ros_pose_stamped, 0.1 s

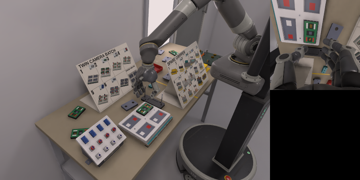R 306 534 111, 1 0 -100, 96 27 1, 46, tips 0 -36 176, 30 34 178, 0 34 178, -30 34 178. Base. Camera -289 1115 739, 62 -52 -59, -64 -77 0
pose: {position: {x: 0.3064, y: 0.5339, z: 0.1109}, orientation: {x: 0.606, y: 0.795, z: 0.004, w: 0.001}}
gripper: {position: 0.0464}
thumb: {thumb_x: 0.0000, thumb_y: -0.0360, thumb_z: 0.1758}
index: {index_x: 0.0303, index_y: 0.0337, index_z: 0.1778}
middle: {middle_x: 0.0000, middle_y: 0.0337, middle_z: 0.1783}
ring: {ring_x: -0.0303, ring_y: 0.0337, ring_z: 0.1782}
base: {forward: 0.0000, left: 0.0000, turn_left: 0.000}

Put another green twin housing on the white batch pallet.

pose: {position: {x: 0.3321, y: 0.5008, z: 0.1417}, orientation: {x: 0.585, y: 0.811, z: -0.001, w: 0.001}}
gripper: {position: 0.0468}
thumb: {thumb_x: 0.0000, thumb_y: -0.0361, thumb_z: 0.1757}
index: {index_x: 0.0303, index_y: 0.0342, index_z: 0.1779}
middle: {middle_x: 0.0000, middle_y: 0.0340, middle_z: 0.1783}
ring: {ring_x: -0.0303, ring_y: 0.0340, ring_z: 0.1782}
